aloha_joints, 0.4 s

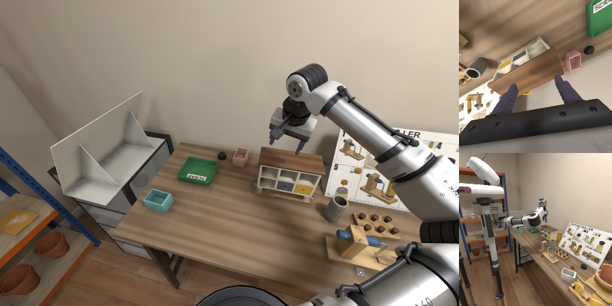R joints 66 97 -68 109 93 -98 65, 728 -86 261, 26 -1 -97, 34 94 9, 74. Torso joints 656. Base. Camera 253 14 616, 75 12 -65, 16 -99 0
[1.148, 1.695, -1.178, 1.909, 1.631, -1.714, 1.143, 0.67, 0.656, 0.000, 0.000, 0.000]

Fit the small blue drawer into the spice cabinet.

[0.851, 1.757, -1.301, 1.344, 1.661, -1.766, 1.151, 0.67, 0.655, 0.000, 0.000, 0.000]
